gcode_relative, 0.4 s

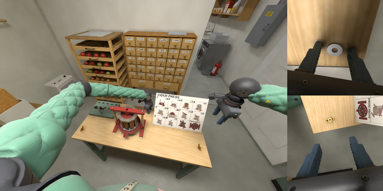R 523 -338 352, 0 0 -100, 100 0 0, 50. L 778 61 15, -4 -17 -99, 97 -24 0, 47. Camera 147 11 802, 73 13 -67, 17 -99 0

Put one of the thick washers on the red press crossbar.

T2 G91 G1 X0.0 Y0.4 Z-0.1 A0.1 B0.1 C0.0 S0.2
